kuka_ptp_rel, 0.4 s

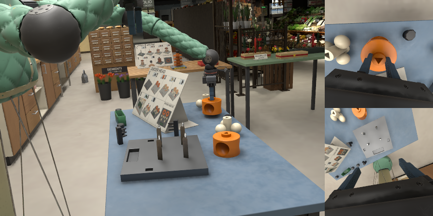R joints 80 32 -64 118 -88 112 -96, 641 -40 1319, 0 0 -100, 0 -100 0, 110. L joints 89 48 -121 69 102 -60 18, 894 531 925, 0 0 -100, 0 -100 0, 37. Torso joints 859. Base. Camera 870 -1137 1354, -14 95 -27, 99 12 -8

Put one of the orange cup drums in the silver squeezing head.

R: PTP_REL {A1 -0.07, A2 0.01, A3 -0.05, A4 -0.04, A5 -0.09, A6 -0.05, A7 -0.08}
L: PTP_REL {A1 3.85, A2 -2.98, A3 -0.51, A4 4.12, A5 -0.30, A6 -2.24, A7 6.41}
L: GRIP(0.0)
SET_torso({t1 0.8})
